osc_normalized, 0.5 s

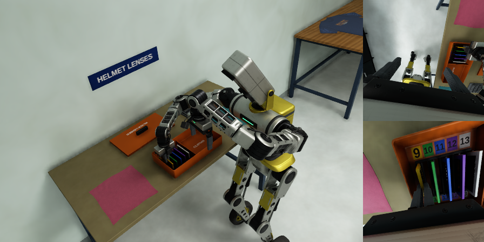R 452 -291 61, 1 -4 -100, -99 -16 0, 5. L 403 22 400, 0 0 -100, 0 -100 0, 110. Base. Camera 894 805 1215, -37 -71 -61, -84 53 -11

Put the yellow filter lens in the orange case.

[0.000, -0.021, -0.050, 0.140, 0.025, -0.002, 1.00, 0.000, 0.000, 0.000, 0.000, 0.000, 0.000, -1.00, 0.000, 0.000, 0.000]
